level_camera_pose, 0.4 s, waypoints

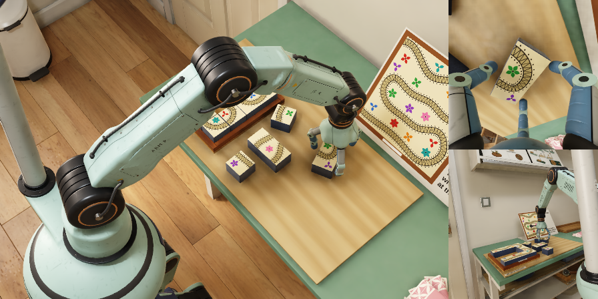R 200 1297 786, 0 100 0, 89 0 -45, 96, tips 0 -56 146, 49 28 147, -49 28 147. Base. Camera 1345, -6 85 53, 100 7 0
R550824447500600500589500455096t500500500i500500500m500500500 B500500500

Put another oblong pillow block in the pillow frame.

R550824447500600500589500455083t500508500i494496500m506496500
